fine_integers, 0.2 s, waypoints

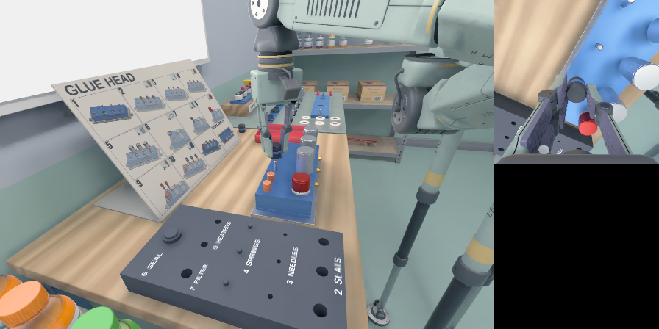R 528 151 74, 0 0 -100, -86 -51 0, 24. Base. Camera 434 593 277, 30 -82 -48, -95 -31 -6
52774,15149,7439,-27266,15541,17,2425,0,0,0

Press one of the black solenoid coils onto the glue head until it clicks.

52734,15078,7086,-27297,15550,-6,1497,-4,41,1
